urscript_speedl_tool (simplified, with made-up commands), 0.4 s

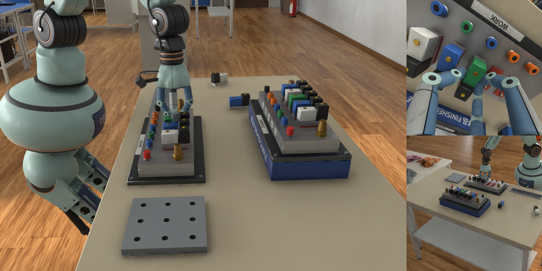R -80 393 900, 2 100 -7, -3 7 100, 16, tips 0 -23 146, 6 11 142, -5 11 142. Base. Camera 1294, -1 44 90, 100 2 0

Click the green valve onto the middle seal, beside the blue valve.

speedl(in_tool([0.000, -0.002, -0.009, 0.00, 0.00, 0.00]), a=5)
rq_move(220)
set_thumb([0.000, -0.076, 0.035])
set_index([0.048, 0.046, 0.036])
set_middle([-0.048, 0.046, 0.037])
set_base([0.000, 0.000, 0.000])
